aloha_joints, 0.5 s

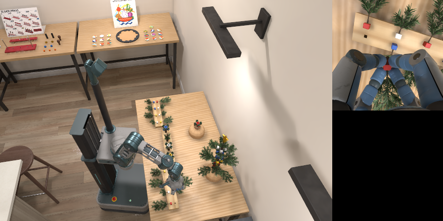R joints 61 -39 17 100 1 63 -102, 492 -299 128, 1 -1 -100, 21 98 -1, 13, tips 0 -16 157, 16 0 157, 0 16 157, -17 0 157. Torso joints 594. Base. Camera 499 -901 1665, -6 63 -77, 100 9 -1
[1.073, -0.674, 0.294, 1.746, 0.016, 1.092, -1.772, 0.08, 0.000, -0.016, 0.157, 0.016, 0.000, 0.157, 0.000, 0.016, 0.157, -0.017, 0.000, 0.157, 0.594, 0.000, 0.000, 0.000]

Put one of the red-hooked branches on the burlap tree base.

[0.965, -0.904, 0.041, 1.912, -0.002, 1.191, -1.983, 0.00, 0.000, -0.006, 0.152, 0.001, 0.000, 0.149, 0.000, 0.001, 0.149, 0.000, 0.000, 0.149, 0.594, 0.000, 0.000, 0.000]
